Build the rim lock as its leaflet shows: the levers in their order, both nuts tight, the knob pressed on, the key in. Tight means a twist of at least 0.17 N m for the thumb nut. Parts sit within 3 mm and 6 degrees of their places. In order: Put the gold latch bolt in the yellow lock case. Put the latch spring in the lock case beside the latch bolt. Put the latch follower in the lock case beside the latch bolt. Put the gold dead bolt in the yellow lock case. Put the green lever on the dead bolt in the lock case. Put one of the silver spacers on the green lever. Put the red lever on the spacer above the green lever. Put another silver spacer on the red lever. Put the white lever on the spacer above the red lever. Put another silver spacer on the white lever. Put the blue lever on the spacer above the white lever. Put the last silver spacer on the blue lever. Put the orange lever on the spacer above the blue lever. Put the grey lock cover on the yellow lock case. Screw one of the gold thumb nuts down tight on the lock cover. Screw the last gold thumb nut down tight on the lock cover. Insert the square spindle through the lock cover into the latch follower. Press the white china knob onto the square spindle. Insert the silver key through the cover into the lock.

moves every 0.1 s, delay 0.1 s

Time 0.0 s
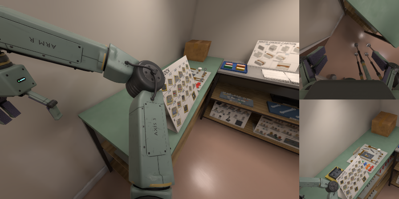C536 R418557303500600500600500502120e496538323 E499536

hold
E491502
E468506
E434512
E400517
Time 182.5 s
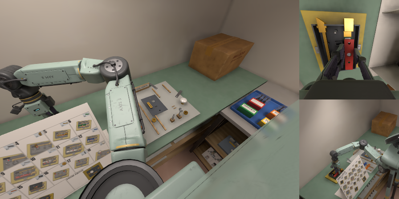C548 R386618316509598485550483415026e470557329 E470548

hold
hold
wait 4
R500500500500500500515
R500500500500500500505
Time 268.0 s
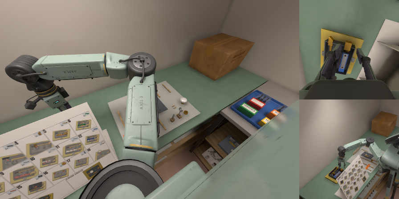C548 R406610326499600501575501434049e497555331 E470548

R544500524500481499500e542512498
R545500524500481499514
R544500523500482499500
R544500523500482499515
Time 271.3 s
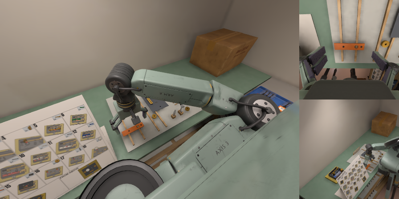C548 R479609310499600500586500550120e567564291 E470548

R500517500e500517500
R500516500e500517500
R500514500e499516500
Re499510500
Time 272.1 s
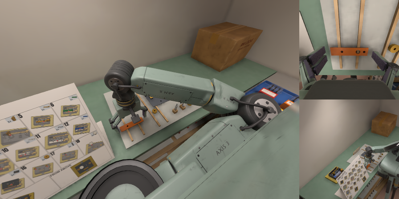C548 R479607310499600500586500550120e566562291 E470548

R500502500
hold
R500504499
R500506499500499499496
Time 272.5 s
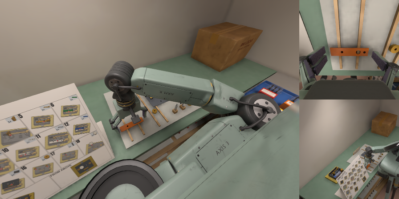C548 R479607310499600500586500550120e566562291 E470548

R501507499
R501506500500500499495
R501504500
R500503500
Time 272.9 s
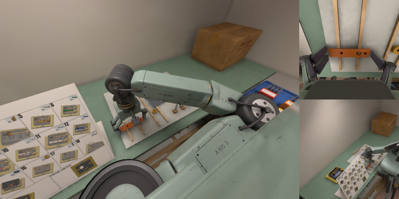C548 R479610310501600500586499551115e566563291 E470548

hold
hold
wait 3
R500500500500500500487
hold
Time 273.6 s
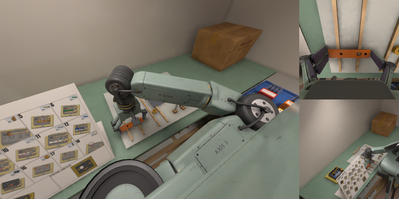C548 R479611310501600500586499551115e566563291 E470548

hold
hold
hold
hold
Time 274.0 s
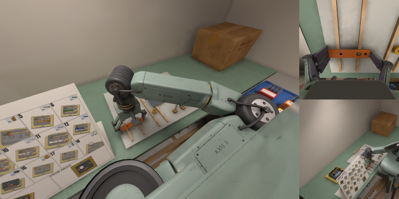C548 R479611310501600500586499551108e566563291 E470548

R500500500500500500493
R500500500500500500504
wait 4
R500498500
R500492500e501492499
R500484500e500483499
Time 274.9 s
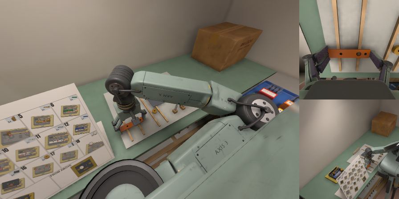C548 R479610310500600500586499551108e566563291 E470548

R500476500e501477499
R500474500e500477500
R500478500e500479500
R500481500e500481500
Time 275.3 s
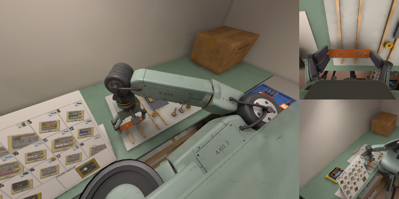C548 R479608310500600500586499551108e566562291 E470548

R500482500e501482500
R500480500e501481500
R500481500e501480500
R500486500e501482500
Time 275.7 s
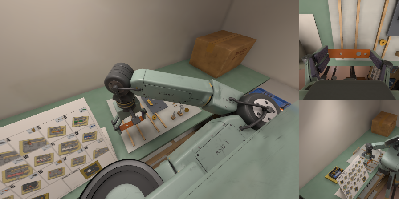C548 R479609310500600500586499551108e566562291 E470548

R500493500
hold
R500500500
hold
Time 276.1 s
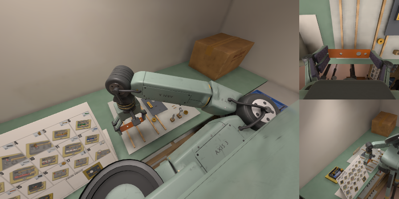C548 R479610310501600500586499551108e566563291 E470548

hold
R496499506
R492499513
R484500524
R477500532
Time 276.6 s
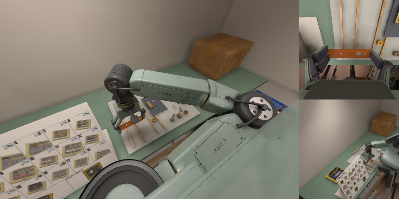C548 R477610313501600500586499551108e563562296 E470548

R473499538
R471499542
R471499543
R471499542
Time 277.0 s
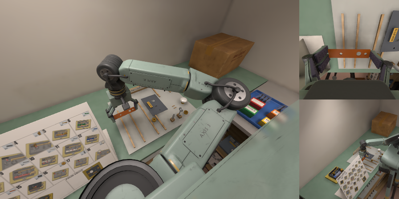C548 R466610329501600499586500551108e551561309 E470548

R472499541
R471499538
R467500527501500501500
R462501512
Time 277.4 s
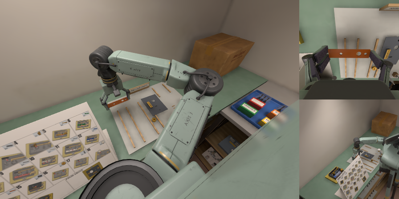C548 R454610345501600499586500551108e537560319 E470548

R459500494501500502500
R456500483500500502500
R455501477499499502500
R454501476499499502500
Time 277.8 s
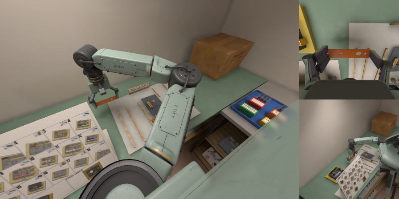C548 R437610343499600500586501551108e524559326 E470548

R453502476499500503500
R454502476
R454501476499500502500e461496508
R454500476499499502500
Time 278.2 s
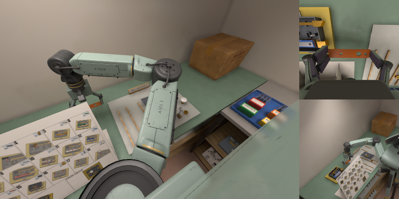C548 R418611333497600498586504551108e507558330 E470548

R454501476499499503500
R455502476
R457503477499500502500
R460503478499500502500
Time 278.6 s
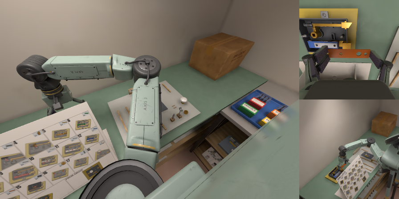C548 R398611323494600497585506552108e490557332 E470548

R467507482
R474510486
R481512490
R486511493
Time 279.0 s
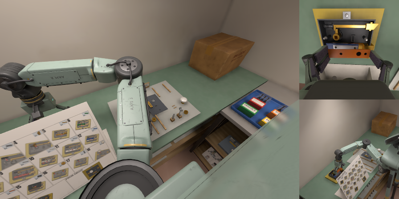C548 R386615316493600496585508551108e478559331 E470548

R490509496
R494506497
R497503499
hold
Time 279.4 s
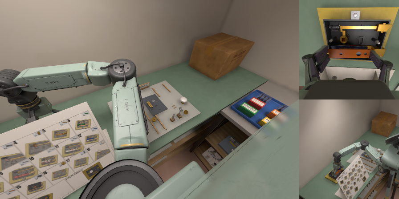C548 R382618314493600496585508551108e475560331 E470548

hold
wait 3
R501501499
R501502499
R500503499
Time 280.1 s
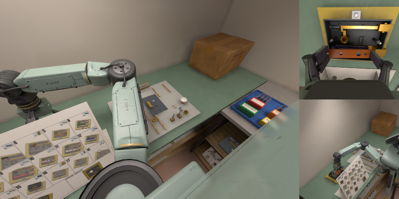C548 R382619314493600496585508551108e475561331 E470548

R500504499
R500504499
R501504500
R500503500
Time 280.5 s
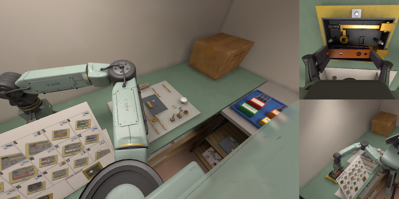C548 R382620313493600496585508551108e475561331 E470548

R500502500
R500501500
hold
hold
hold
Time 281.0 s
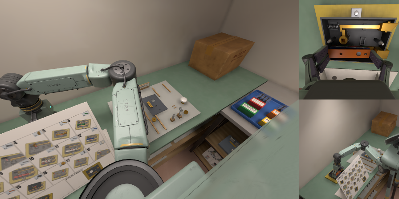C548 R382621313493600496585508551108e476562331 E470548

hold
hold
R500500500500501500514
R500500500500501500505
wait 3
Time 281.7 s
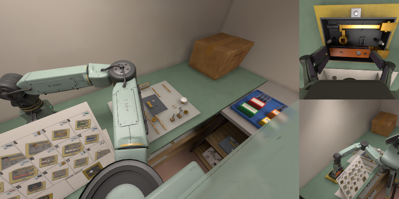C548 R382621313493600496586508551113e476562331 E470548

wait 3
R500498500
R500495500
R500490500
R502486501500501500500
R507482504500504500500
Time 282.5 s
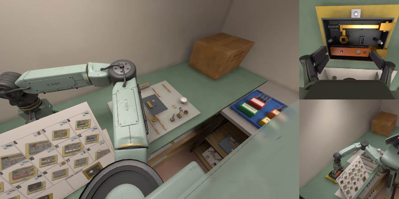C548 R382618313493600496586508551113e476560331 E470548

R512480507500507500503
R517481510499510500500
R520485511498513499494
R522490513499516499500
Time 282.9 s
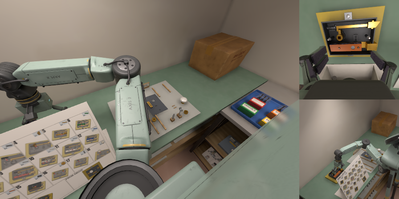C548 R388611317492600496591509541116e483556331 E470548

R522495513499517499488
R522499512498518499500
R522500512498519499494
R521499511499518499500
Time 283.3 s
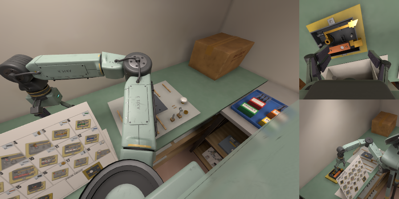C548 R397608322492600496598508516104e493554331 E470548

R521499510499518499496
R521499511498518499500
R521500511498518499496
R521500511499518499500
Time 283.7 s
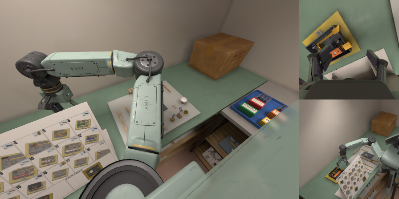C548 R406608326492600496599507489097e502553330 E470548

R521500511499519499495
R521500511498519499500
R521500512498518499495
R522499512499518499500
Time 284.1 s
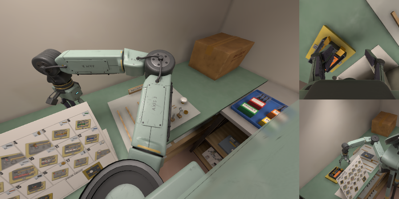C548 R414608331492600496593506463089e510551328 E470548

R522499512499519499496
R522499511499519499500
R522500511498519499496
R522500511498518499500
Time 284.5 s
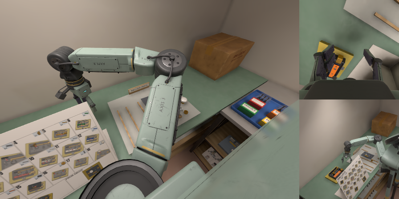C548 R423608336492600497580504440082e519549325 E470548

R522500511498518499496
R522500511499518499500
R522500512499519499496e517492490
R521500511499519499500
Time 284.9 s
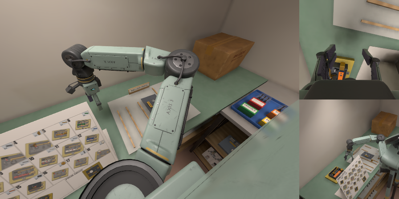C548 R433608340493600496561502421075e526547321 E470548

R522500511499519499496e516501493
R522500511498518499500
R521500512498518499496
R521500512499518499500
